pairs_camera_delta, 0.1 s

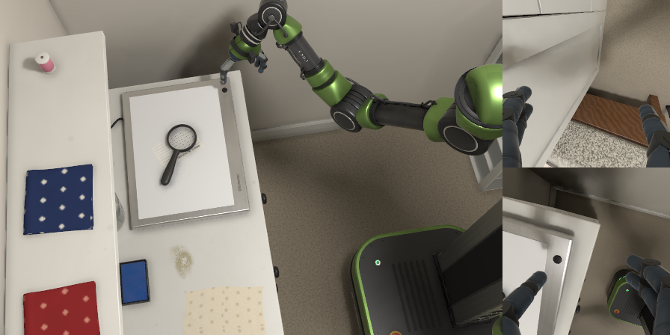R -27 -269 1625, -9 44 89, 88 -39 28, 98, tips 0 -58 145, 12 57 147, -12 57 147. L 266 897 1411, -25 70 67, 95 4 31, 126, tips 0 75 145, 12 -74 147, -12 -74 147. Camera 2332, -3 -38 -92

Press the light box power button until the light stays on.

R: position x=+0 y=+6 z=+21 rotation rx=+1.1 ry=+1.4 rz=-0.6 grip=+1 thumb thumb_x=+0 thumb_y=+0 thumb_z=+0 index index_x=+0 index_y=+1 index_z=+0 middle middle_x=+0 middle_y=+0 middle_z=+0 | L: position x=+0 y=+0 z=+0 rotation rx=+0.0 ry=-0.1 rz=+0.0
